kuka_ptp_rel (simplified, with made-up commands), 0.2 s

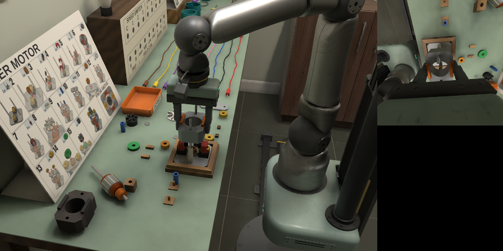R joints -40 -6 -6 107 0 79 -57, 341 197 104, -1 0 -100, 100 1 -1, 58. Torso joints 249. Camera 210 873 597, 17 -80 -58, -98 -20 0

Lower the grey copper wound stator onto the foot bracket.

PTP_REL {A1 0.11, A2 0.24, A3 0.04, A4 2.13, A5 0.02, A6 -2.37, A7 -0.06}
GRIP(47.7)
